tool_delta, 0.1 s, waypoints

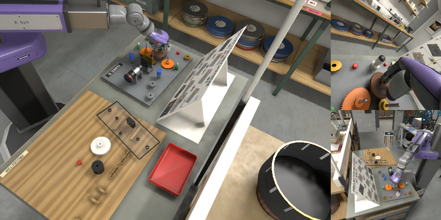R 22 780 866, 0 100 0, 98 0 18, 11, tips 15 34 122, 23 60 122, 6 60 123, -8 31 75, -17 31 66. Base. Camera 842, 5 83 56, 100 -6 0

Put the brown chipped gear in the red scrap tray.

R500500489500500499489t500512496i500494499m499493497r500498494l501499494 B500500500
